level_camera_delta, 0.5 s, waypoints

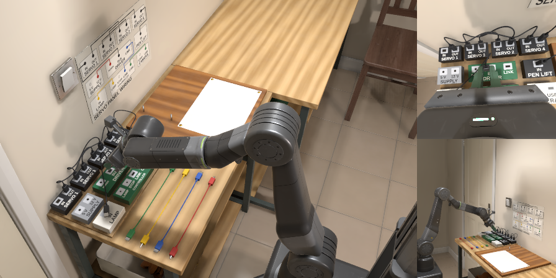R -284 949 804, -58 78 22, 40 3 92, 14. Base. Camera 1045, 0 72 69, 100 -1 0

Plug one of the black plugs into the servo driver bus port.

R496522516505500500486 B500500500
